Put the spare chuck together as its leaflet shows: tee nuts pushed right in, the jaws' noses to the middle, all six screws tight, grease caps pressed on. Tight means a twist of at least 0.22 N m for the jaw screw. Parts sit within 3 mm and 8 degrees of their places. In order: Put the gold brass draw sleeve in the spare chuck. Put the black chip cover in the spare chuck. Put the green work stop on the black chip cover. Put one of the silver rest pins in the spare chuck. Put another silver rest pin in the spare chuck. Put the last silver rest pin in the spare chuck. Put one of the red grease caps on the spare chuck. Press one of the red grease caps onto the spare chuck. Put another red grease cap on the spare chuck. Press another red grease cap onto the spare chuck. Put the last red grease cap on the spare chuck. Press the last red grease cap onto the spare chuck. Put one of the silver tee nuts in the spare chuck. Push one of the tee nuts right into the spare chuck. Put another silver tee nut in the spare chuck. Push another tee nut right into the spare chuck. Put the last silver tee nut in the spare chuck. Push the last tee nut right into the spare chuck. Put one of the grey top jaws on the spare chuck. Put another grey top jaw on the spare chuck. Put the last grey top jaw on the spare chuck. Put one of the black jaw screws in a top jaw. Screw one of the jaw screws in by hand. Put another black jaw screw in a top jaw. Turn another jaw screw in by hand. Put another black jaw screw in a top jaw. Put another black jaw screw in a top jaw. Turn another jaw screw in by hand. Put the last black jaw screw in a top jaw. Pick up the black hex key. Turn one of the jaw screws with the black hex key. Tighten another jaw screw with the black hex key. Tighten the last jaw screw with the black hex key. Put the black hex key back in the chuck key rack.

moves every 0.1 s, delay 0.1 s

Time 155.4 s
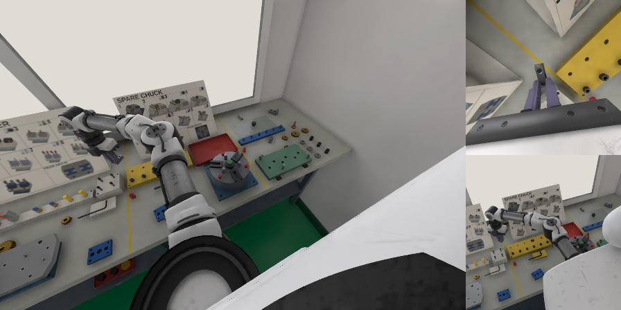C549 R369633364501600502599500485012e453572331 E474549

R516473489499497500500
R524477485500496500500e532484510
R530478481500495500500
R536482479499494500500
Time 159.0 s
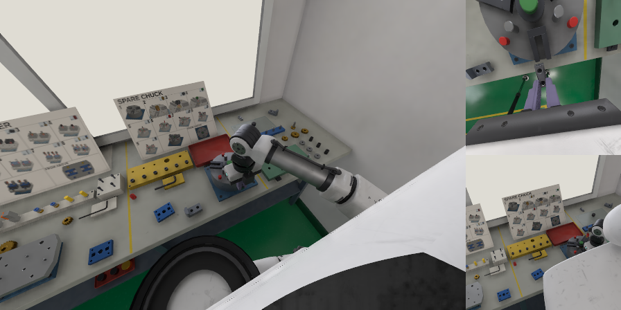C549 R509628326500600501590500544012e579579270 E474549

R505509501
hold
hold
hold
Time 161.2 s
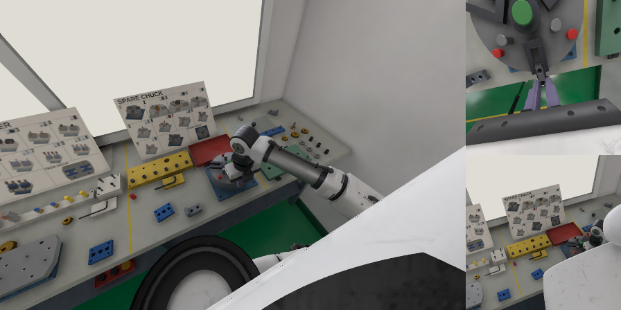C549 R508631331500600501590500544012e578580275 E474549

R498500505
R498500504
hold
hold
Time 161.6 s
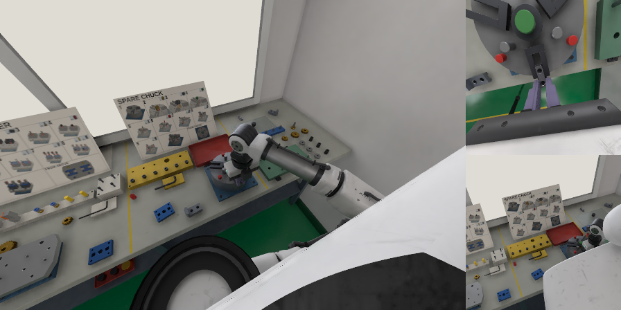C549 R507631333500600501590500544012e578580277 E474549

hold
R500500500500500500519
hold
hold
hold
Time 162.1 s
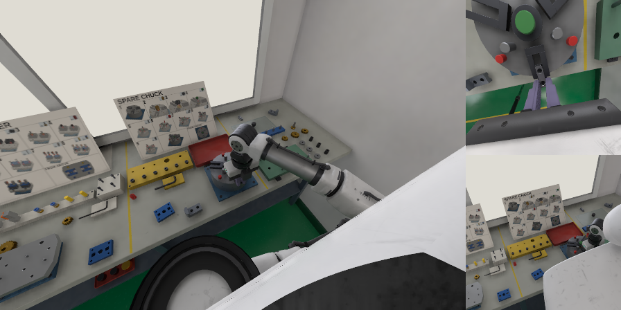C549 R507631333500600501590500544026e578580277 E474549

hold
hold
R501500497
R504500492
R506500488
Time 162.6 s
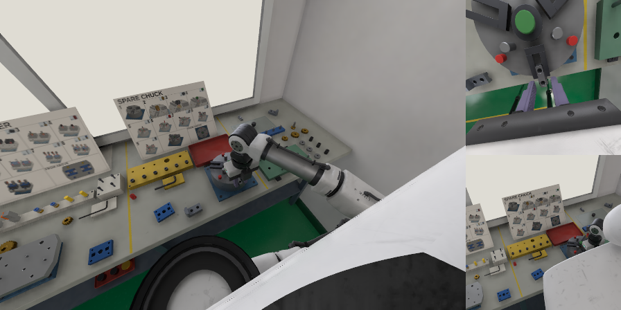C549 R507631332500600501590500544031e578581275 E474549

R506500489
R501502491
R494503493
R490503494
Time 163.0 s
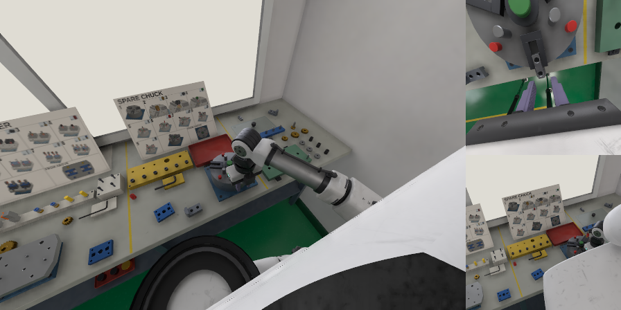C549 R508631328500600501590500544031e579581272 E474549

R489502495
R492500498
R495500502
R497500505e498496506
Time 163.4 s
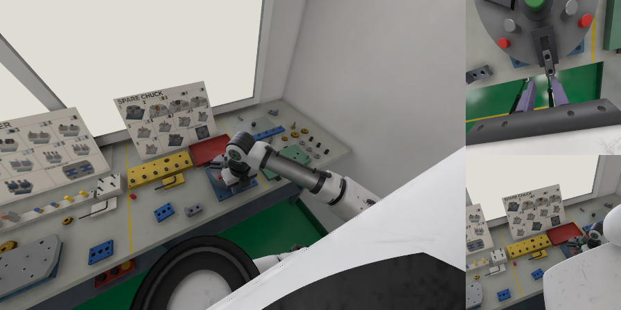C549 R505632326500600501590500544031e578582274 E474549

R497500506
R497500506
R497501506
R497500507
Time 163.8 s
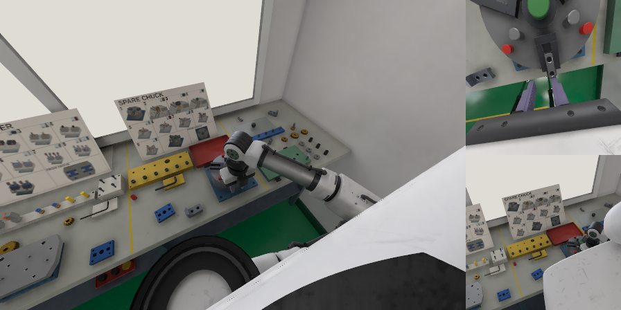C549 R503633329500600501590500544031e577582277 E474549

R497499506
R497499506
R497500506
R498500505
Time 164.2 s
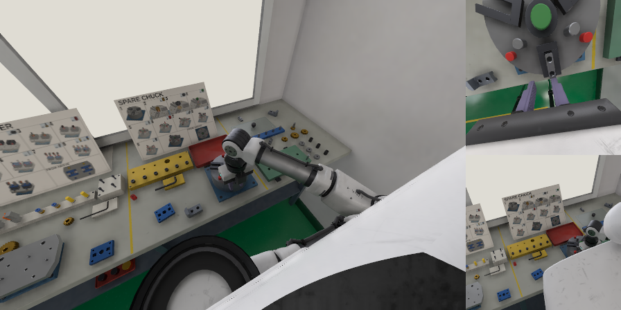C549 R502633332500600501590500544031e576582280 E474549

R498500503
hold
hold
hold
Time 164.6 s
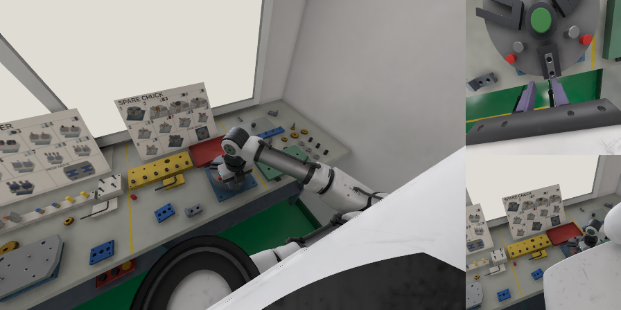C549 R502633332500600500590500544031e576582281 E474549

R500500501501499501500
R501498499501499501503
R501489497501501501500
R501479496500504500500
